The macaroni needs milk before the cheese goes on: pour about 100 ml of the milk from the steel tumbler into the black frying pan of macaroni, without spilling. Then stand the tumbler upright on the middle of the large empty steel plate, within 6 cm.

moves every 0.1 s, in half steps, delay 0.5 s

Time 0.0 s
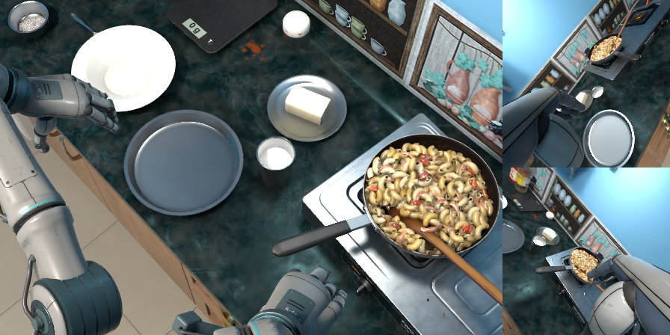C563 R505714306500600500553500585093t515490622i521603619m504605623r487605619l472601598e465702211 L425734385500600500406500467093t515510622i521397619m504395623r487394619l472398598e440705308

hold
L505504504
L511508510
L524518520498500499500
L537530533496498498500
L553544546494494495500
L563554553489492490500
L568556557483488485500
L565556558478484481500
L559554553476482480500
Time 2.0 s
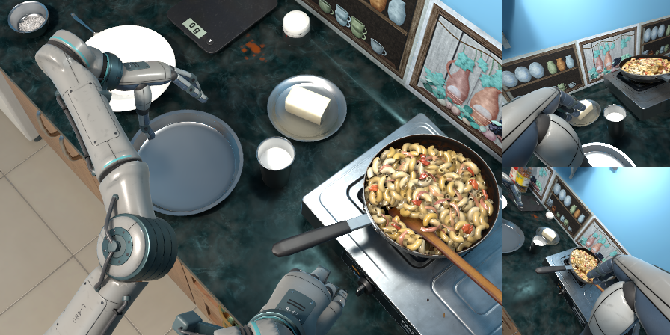C563 R505714306500600500553500585093t515490622i521603619m504605623r487605619l472601598e464702211 L461765413539585464422509438093t515510622i521397619m504395623r487394619l472398598e452734338

L532544517475480479500
L532548516475482479500
L535552515475482479500
L538554509481486484500
L539556503487490489500
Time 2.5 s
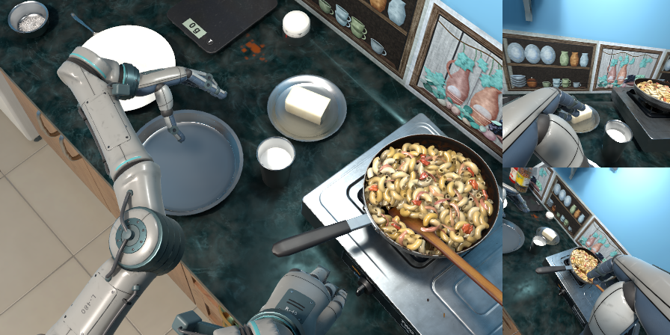C563 R505714306500600500553500585093t515490622i521603619m504605623r487605619l472601598e465702211 L471776419563562453437506422093t515510622i521397619m504395623r487394619l472398598e454745344

L529544499494494495500
L518530495
L508516497
L503506499
hold
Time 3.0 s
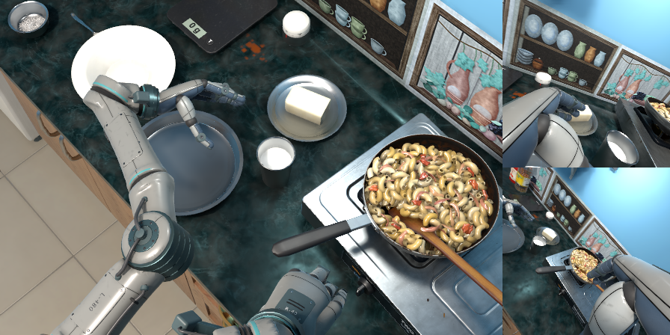C563 R505714306500600500553500585093t515490622i521603619m504605623r487605619l472601598e464702211 L481788422577543453448500415093t515510622i521397619m504395623r487394619l472398598e456754345

hold
L501500498
L506504496
L514508494
L526518484
L535526473
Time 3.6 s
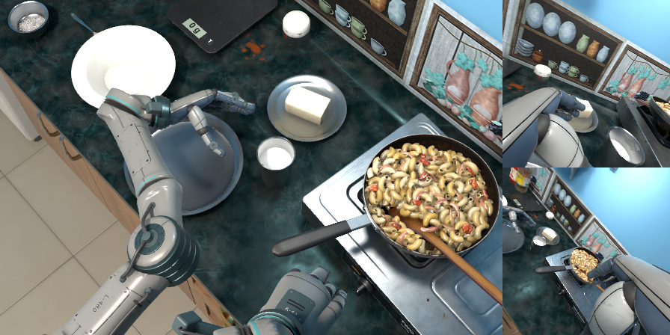C563 R505714306500600500553500585093t515490622i521603619m504605623r487605619l472601598e465702211 L483793421578542453449500414093t515510622i521397619m504395623r487394619l472398598e458756344

L548536465
L556544462e532518466
L553544468
L543536474
L534526481
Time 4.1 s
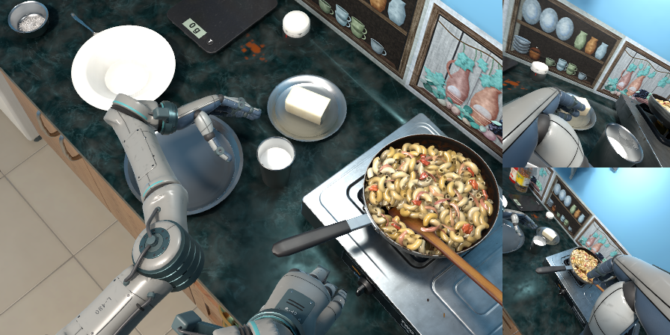C563 R505714306500600500553500585093t515490622i521603619m504605623r487605619l472601598e465702211 L490797417578542453449500414093t515510622i521397619m504395623r487394619l472398598e461756341

L527522484
L519514489
L512508493
hold
L500502500
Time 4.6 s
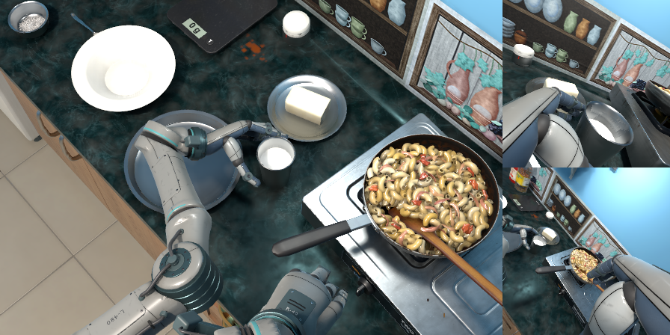C563 R505714306500600500553500585093t515490622i521603619m504605623r487605619l472601598e465702211 L502807409578542453449500414093t515510622i521397619m504395623r487394619l472398598e467760333

Lt500495500i500504501m500505500r500505500l500503502
L500500500
Lt500495500m500505500r500505500l500503502
Lt500495500m500505500r500504500l500503502
Lt500495500m500505500r500505500l500504502
Lt500495500i500503501m500505500
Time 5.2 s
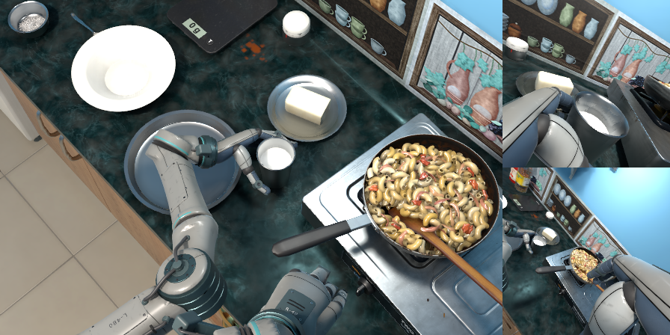C563 R505714306500600500553500585093t515490622i521603619m504605623r487605619l472601598e465702211 L504809408578542453449500414093t515510622i521397619m504395623r487395619l472398598e468760332

Lt500495500i500515503m500505500r500504500l500504502
Lt500495500i500519503m500505500r500504500l500504502
Lt500496500i500515502m500505500r500504500l501504502
Lt500497500i500503500m500505500r500504500l501504502
Lt500497500m500505500r500504500l500504501
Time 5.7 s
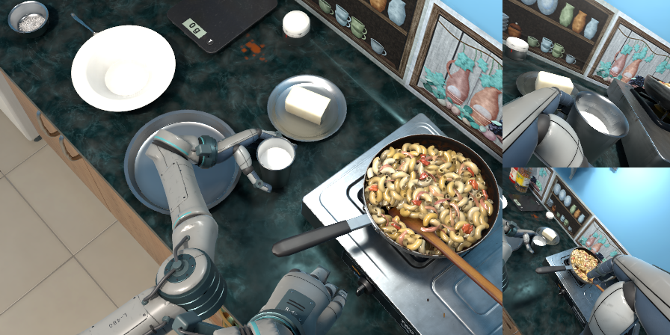C563 R505714306500600500553500585093t515490622i521603619m504605623r487605619l472601598e465702211 L504809408578542453449500414084t515501622i521401620m504404623r488403620l472404601e468760332

Lt500501500m500505500r500504500l500504501
Lt500502500m500505500r500504500l500503501
Lm500505500r500504500l500499500
Lm500505500r500504500l500499500
Lm500505500r500505500l500502501
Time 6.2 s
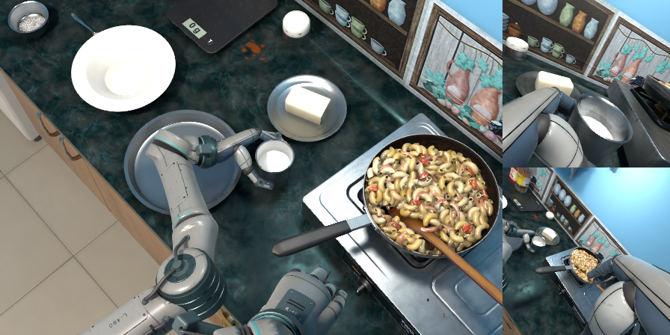C563 R505714306500600500553500585093t515490622i521603619m504605623r487605619l472601598e465702211 L504809408578542453449500414067t515496622i521416623m504412623r488410620l472411604e468760332

Lm500505500r500504500l500504501
Lm500505500r500505500l500504501
Lt500496500i500505500m500501499r500507500l500508502
Lt500485500i500510500m500503499
Lt501475498i499515500m500505499
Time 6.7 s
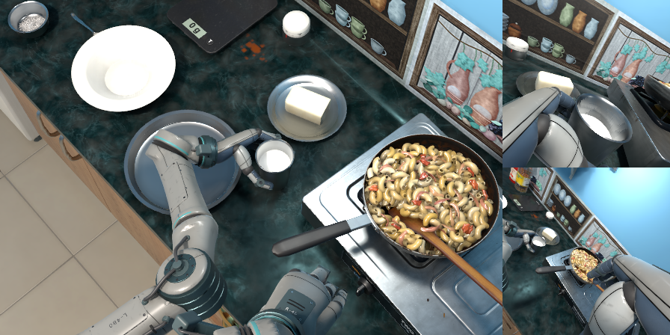C563 R505714306500600500553500585093t515490622i521603619m504605623r487605619l472601598e465702211 L504809408578542453449500414065t515497622i521415623m504419623r488416620l472413605e468760332

L498494499t501474497i499513500m500508499r500504499
L500486500t501472495i499517498m500513498r500505499l500503500
L500468500i500518498l500505501
L500452500
L501436498t501472494
